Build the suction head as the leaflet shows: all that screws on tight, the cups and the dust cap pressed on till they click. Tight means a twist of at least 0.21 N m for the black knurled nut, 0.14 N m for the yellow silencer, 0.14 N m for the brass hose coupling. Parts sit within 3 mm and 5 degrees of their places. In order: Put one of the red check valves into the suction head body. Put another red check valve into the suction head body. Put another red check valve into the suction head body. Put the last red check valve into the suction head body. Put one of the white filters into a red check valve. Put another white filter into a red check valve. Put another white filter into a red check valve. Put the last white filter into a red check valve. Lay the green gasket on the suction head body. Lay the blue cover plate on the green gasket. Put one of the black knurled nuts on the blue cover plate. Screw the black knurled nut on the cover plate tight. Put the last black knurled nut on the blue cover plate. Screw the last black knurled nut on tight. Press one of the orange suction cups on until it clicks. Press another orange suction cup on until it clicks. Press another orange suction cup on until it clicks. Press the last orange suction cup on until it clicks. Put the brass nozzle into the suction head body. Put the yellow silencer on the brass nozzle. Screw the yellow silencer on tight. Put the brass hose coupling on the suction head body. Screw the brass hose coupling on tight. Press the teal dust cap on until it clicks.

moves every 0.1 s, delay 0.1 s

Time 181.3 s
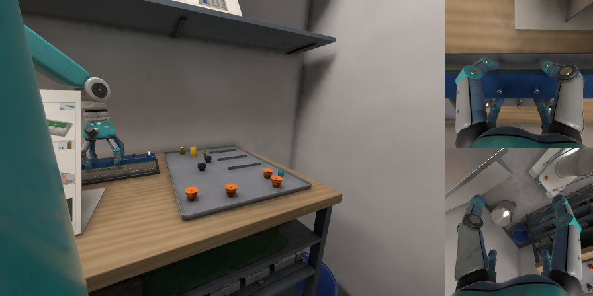C514 R603517257500600500435500576126t500427623i572500623m500572623r428500623e619467187 L409544380500600500464500407085t500550623i549500623m500451623r451500623e392450322 E550515

L499497500
L499490500
L500481500
L501473500500497500500e493499489
L502469500500494500500t500499500i498500500m500502500r502500500
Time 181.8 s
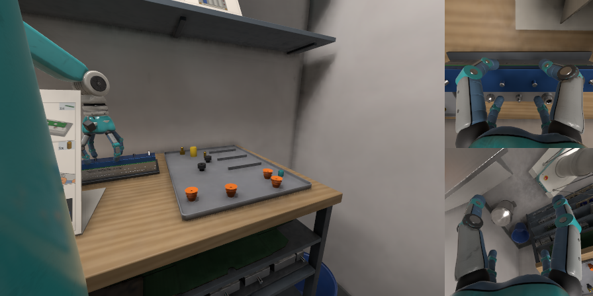C514 R603517257500600500435500576126t500427623i572500623m500572623r428500623e619467187 L409538380500600500464500407085t500550623i549500623m500451623r451500623e391449320 E550515

L510468504500490500500t500494500i491500500m500508500r509500500
L519471507500487500500t500496500i496500500m500504500r504500500
R500499500 L531481510500485500500t500493500i491500500m500509500r509500500
L540492512500484500500t500487498i482500497m500518497r518500497
L546498513500483500500t500497500i496500500m500504500r504500500
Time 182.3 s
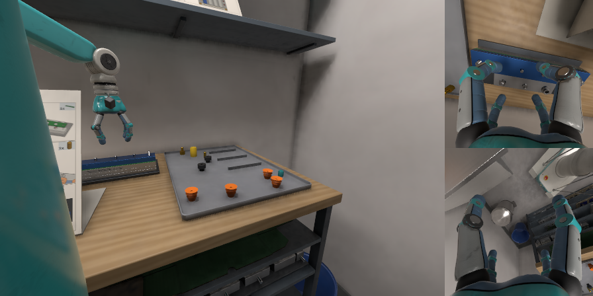C514 R603517257500600500435500576126t500427623i572500623m500572623r428500623e619467187 L420525384500600500486500401071t500543623i541500623m500459623r459500623e391449320 E550515

L548499512500482499500t500500501i502500501r498500501
L548498511500482499500t500504501i508500501m500493501r492500501
L548498511500482500500t500500501i503500501m500497501r497500501
L548498512500481500500t500499500
L548498513501481499500t500497500i497500500m500502500r503500500
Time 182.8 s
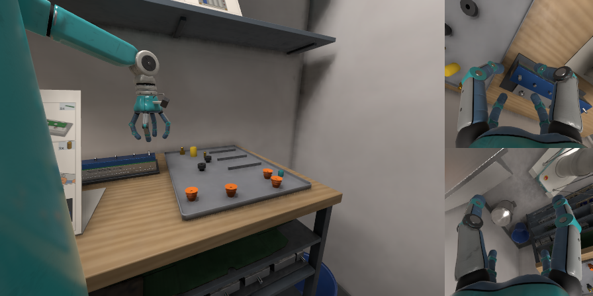C514 R603517257500600500435500576126t500427623i572500623m500572623r428500623e619467187 L447525391500600500520500402066t500540623i540500623m500460623r460500623e403452334 E550515

L547498515501482499500t500493499i490500498m500510498r510500498
L546499517500482500500t500497500i497500500m500503500r503500500
L544499521500482500500t500494499i492500499m500508499r508500499e540509523
L542500524500482500500t500488497i484500496m500516496r516500496e544508521
L539505528500482499500t500497499i496500499m500504499r504500499
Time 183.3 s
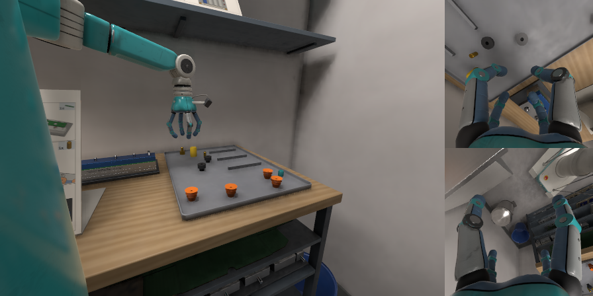C514 R603517257500600500435500576126t500427623i572500623m500572623r428500623e619467186 L472526402500600500553500415052t500533622i532500622m500468622r468500622e421458348 E550515

L533514529500482499500t500492498i489500497m500511497r511500497
L525525526500482500500t500503502i506500503m500494503r494500503
L517531520501483500500
L508528512501488500500
L502518505501493500500
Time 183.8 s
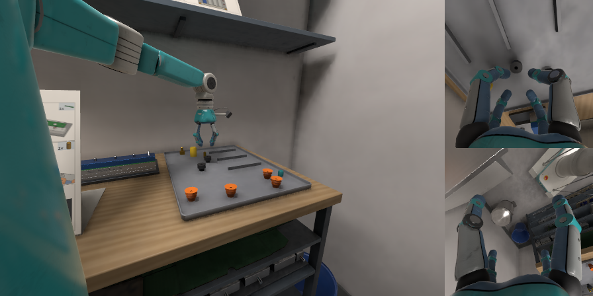C514 R603517257500600500435500576126t500427623i572500623m500572623r428500623e619467186 L487538415500600500577500437045t500530623i529500623m500471623r471500623e445468356 E550515

L500508501501496500500m500499500r499500500
hold
hold
hold
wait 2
L500505499t500499500i497500499m500503499r503500499
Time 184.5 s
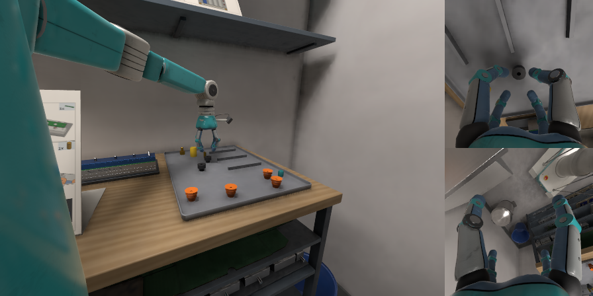C514 R603517257500600500435500576126t500427623i572500623m500572623r428500623e619467187 L487542416500600500580501440047t500530623i530500623m500470623r470500623e448472357 E550515

L500512499t500494498i490500497m500510497r510500497
L500516499t500499499i497500499m500503499r502500499
L499516499t500494498i491500497m500509497r509500497
L500513499t500500501i502500501m500498501r498500501
L499509499t500499500i497500500m500502500r502500500
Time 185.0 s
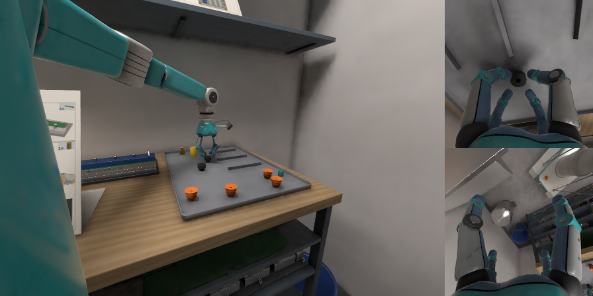C514 R603517257500600500435500576126t500427623i572500623m500572623r428500623e619467187 L487549416500600500580501440038t500527622i524500622m500476621r475500621e449476357 E550515

L499504500t500501501i501500502m500499502r499500502
L500500500t500491501i493500501m500508501r508500501
Li497500501m500507501
Lt500496500i496500500m500504500r504500500
Lt500498499i496500499m500503499r503500499
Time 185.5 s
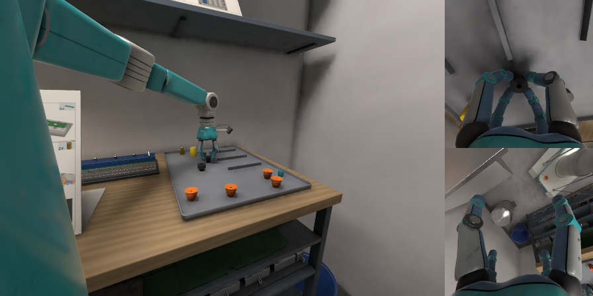C514 R603517257500600500435500576126t500427623i572500623m500572623r428500623e619467187 L488552416500600500580501440027t500520623i521500623m500480623r480500623e450477357 E550515

L499497500t500493496i488500494m500512494r511500494
L499494499t500487493i481500490m500519490r519500490
L499488499t500486493i479500489m500521489r521500489
L499478499
Re500500500 L499471500e497483499
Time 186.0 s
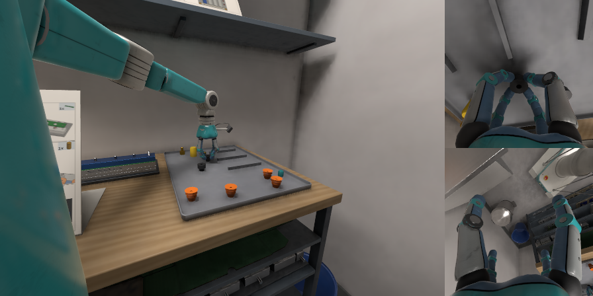C514 R603517257500600500435500576126t500427623i572500623m500572623r428500623e619467187 L487550416499600500580501440024t500519622i519500622m500482622r481500622e449476357 E550515

L499474500
L500481499
L499490499
hold
hold
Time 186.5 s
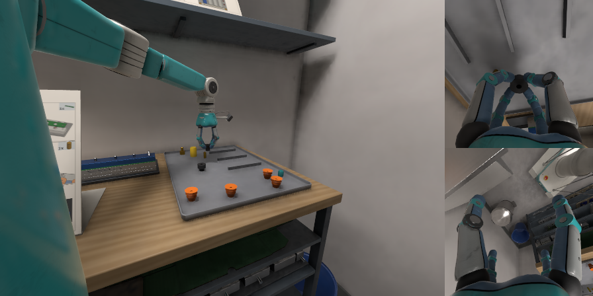C514 R603517257500600500435500576126t500427623i572500623m500572623r428500623e619467187 L487539416500600500580501440024t500519622i519500622m500482622r481500622e448470357 E550515

L500498499
L500497499
L497489499500497500500
L492479497500493500500
L481471493500489500500
L469469489500486500500
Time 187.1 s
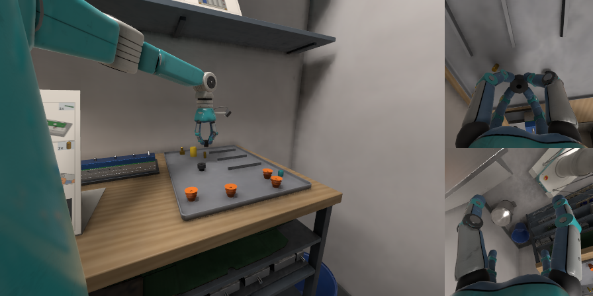C514 R603517257500600500435500576126t500427623i572500623m500572623r428500623e619467186 L485534415499600500584501446024t500519622i519500622m500482622r481500622e446468356 E550515

L459477485500484500500
L454486483501484500500
L454493484500485500500
L458496486500486500500
L469498489500490501500
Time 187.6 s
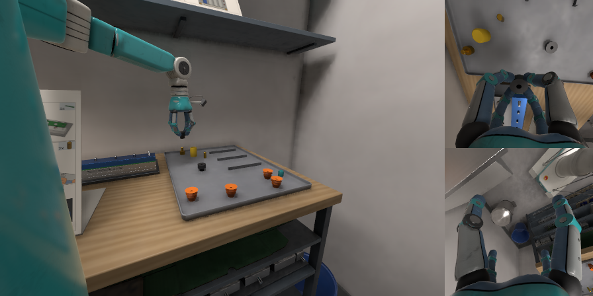C514 R603517257500600500435500576126t500427623i572500623m500572623r428500623e619467187 L463525407499600501596501473024t500519622i519500622m500482622r481500622e423459350 E550515

L481499493500494501500
L491499496499497500500
hold
L500498500500500500500
hold
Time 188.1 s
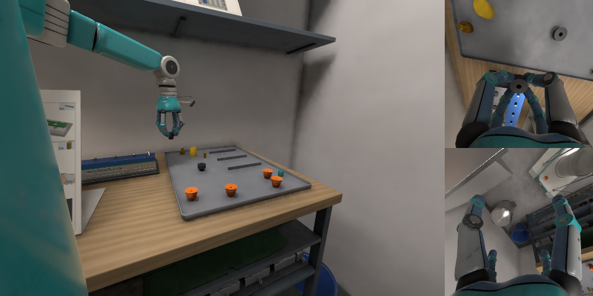C514 R603517257500600500435500576126t500427623i572500623m500572623r428500623e619467187 L455526405499600501598501481024t500519622i519500622m500482622r481500622e416457345 E550515

B499500500
B490500500
B476500500
B467500500
B467500500
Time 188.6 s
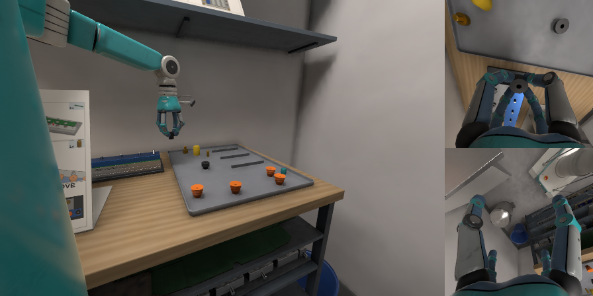C515 R603517257499600500435500576126t500427623i572500623m500572623r428500623e620466187 L455526405498600501598502481024t500519622i519500622m500482622r481500622e417457346 E550515

B477500500
hold
hold
hold
hold
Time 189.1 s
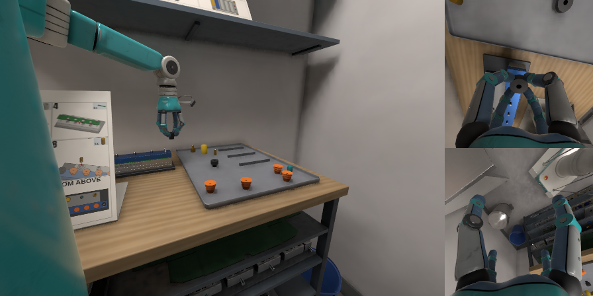C515 R603517257499600500435500576126t500427623i572500623m500572623r428500623e619467186 L456526405498600501598502481024t500519622i519500622m500482622r481500622e415457345 E550515

hold
hold
hold
hold
hold
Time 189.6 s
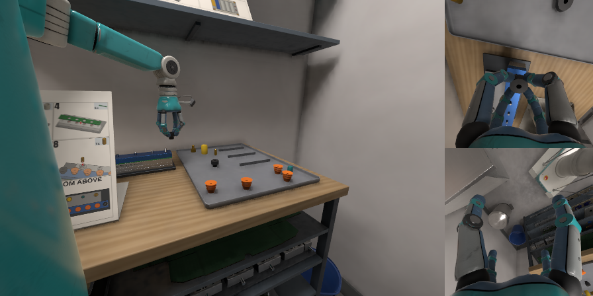C514 R603517257500600500435500576126t500427623i572500623m500572623r428500623e619467186 L456526405499600501598502481024t500519622i519500622m500482622r481500622e416457345 E550515

L492499497500498500500
R500499500 L486501495500495500500
L485502495501495500500
L489503496501496500500
L494501497
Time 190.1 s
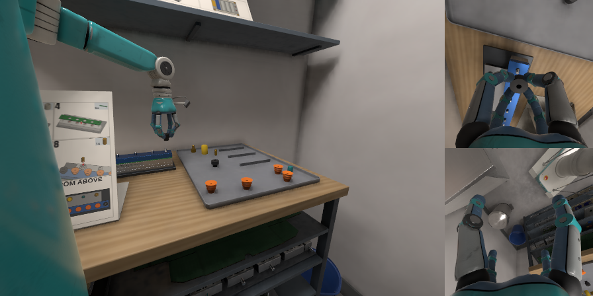C514 R603517257500600500435500576126t500427623i572500623m500572623r428500623e619467187 L451527403498600502599502487024t500519622i519500622m500482622r481500622e413456344 E550515

hold
hold
R499498499
L499500500
L499505500
L499510500
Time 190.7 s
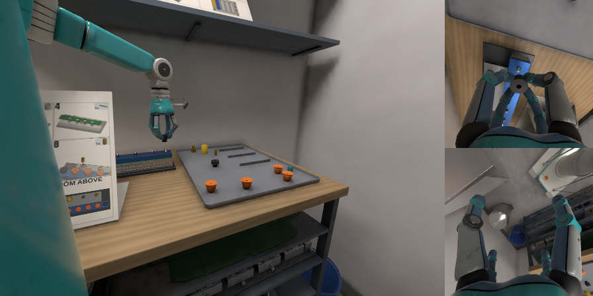C514 R603517257500600500435500576126t500427623i572500623m500572623r428500623e619467187 L450528403498600501599502488024t500519622i519500622m500482622r481500622e412456343 E550515

L500511501
L500509500
L499508500
L499508499
L500508499
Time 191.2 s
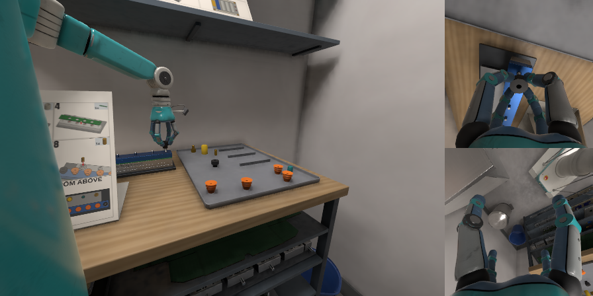C514 R603517257500600500435500576126t500427623i572500623m500572623r428500623e619467187 L450534403498600501599502488024t500519622i519500622m500482622r481500622e413458344 E550515

L499508499
L499504499t500489495i482500492m500518491r518500491
Lt500487494i480500490m500520489r519500490
hold
hold
L499501498500523500500
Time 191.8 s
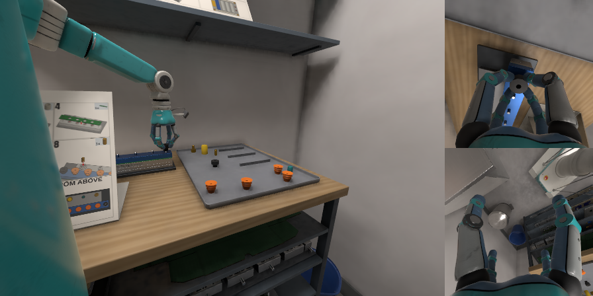C514 R603517257500600500435500576126t500427623i572500623m500572623r428500623e619467187 L450536403498600502599502488024t500519622i519500623m500482622r482500622e413458345 E550515

L499501499500546501500
L498501499500555501500
L498501499500556501500
L498501499500556501500
L498501500500556501500
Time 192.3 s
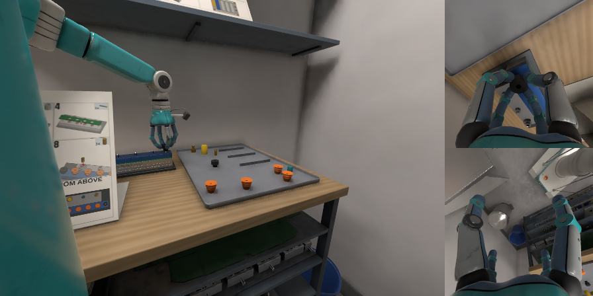C514 R603517257500600500435500576126t500427623i572500623m500572623r428500623e619467187 L450536403500600503556502417024t500519622i519500623m500482622r482500622e413459344 E550515

L498501500500556501500
L498501500500556501500
L498501500500556501500
L498501501500556501500e503500502
L498501501500556501500
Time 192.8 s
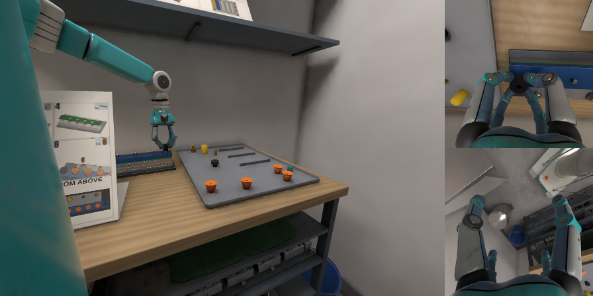C514 R603517257500600500435500576126t500427623i572500623m500572623r428500623e619467187 L450536404502600501457502410024t500519622i519500623m500482622r482500622e412459344 E550515

L498501501500556501500
L499501501500556500500
L499501501500556500500
L499501501501556500500
L499501501501556501500
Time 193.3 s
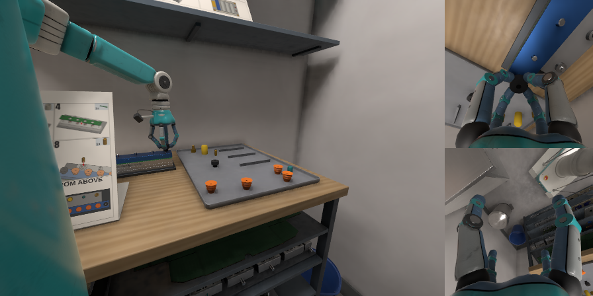C514 R603517257500600500435500576126t500427623i572500623m500572623r428500623e619467187 L450537404502600499400502493024t500519622i519500623m500482622r482500622e414460345 E550515

L500501501501556501500
L500501501500556500500e503500501
L500501501500556500500t500488494i479500489m501520489
L500501500501556500500m501520489
L500501500501556500500m501520489
